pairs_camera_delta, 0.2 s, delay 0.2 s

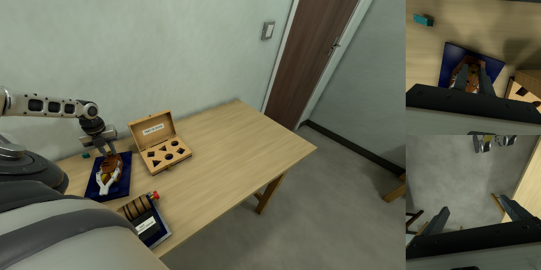R 393 79 24, 0 75 66, -82 -38 42, 110. L -389 73 651, 0 75 67, 93 -25 28, 23. Base. Head 34 42. Camera 541, 0 -75 -66

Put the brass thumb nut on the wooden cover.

R: position x=+0 y=+0 z=+0 | L: position x=-1 y=+0 z=+0 rotation rx=+0.0 ry=+16.9 rz=+15.1 grip=+11 | base forward=+0 left=+0 turn_left=+0.0 | head pan=+0.0 tilt=-0.2
